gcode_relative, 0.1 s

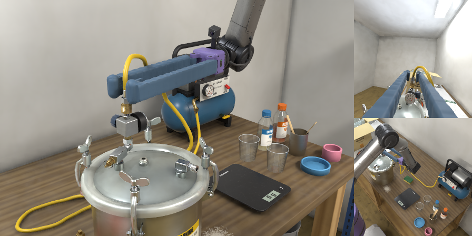R 619 283 411, -14 99 0, 99 14 0, 30. Camera 25 690 642, 68 -62 -39, -68 -74 0

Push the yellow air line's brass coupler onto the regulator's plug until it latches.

G91 G1 X0.0 Y0.3 Z0.8
